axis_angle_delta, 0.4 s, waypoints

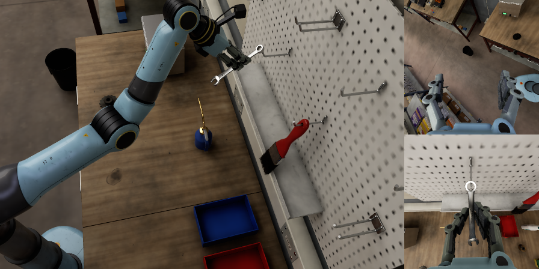R 676 -513 690, 48 -50 -72, -70 -71 2, 13. L 256 496 815, 60 23 -77, -20 -89 -42, 104. Camera 53 -756 1344, 47 26 -84, 53 -84 4

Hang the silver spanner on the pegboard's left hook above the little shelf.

right position: 1.3 -1.2 -2.4; rotation: -0.63 -0.78 0.02 3.9; gripper: 0.0
